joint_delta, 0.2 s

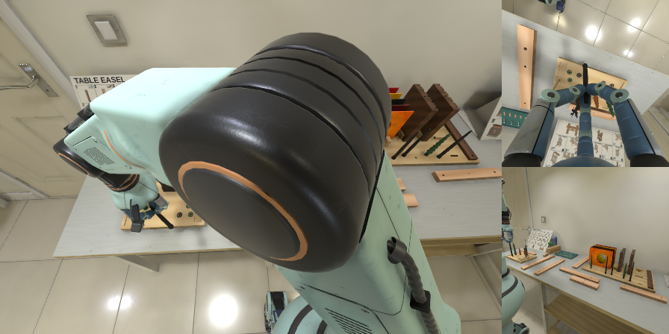R joints -63 31 92 -6 55 -19, 240 472 217, -1 -1 -100, 9 100 -1, 1, tips 0 -8 146, 9 4 146, -7 4 146. Torso joints 302. Base. Camera 40 213 742, 54 3 -84, 5 -100 0

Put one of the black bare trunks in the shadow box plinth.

R488562397504537506504t500514492i481489487m519489486 B500500500
